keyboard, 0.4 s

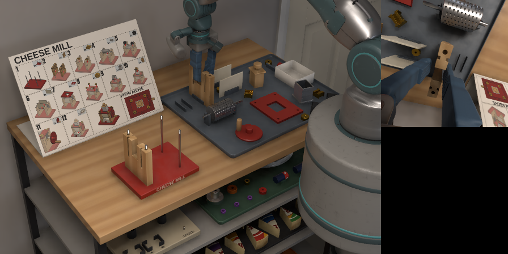R 34 1066 1735, 0 100 0, -81 0 -59, 29. Base. Camera 1165, 0 59 81, 100 -1 0

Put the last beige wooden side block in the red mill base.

> f29 w1
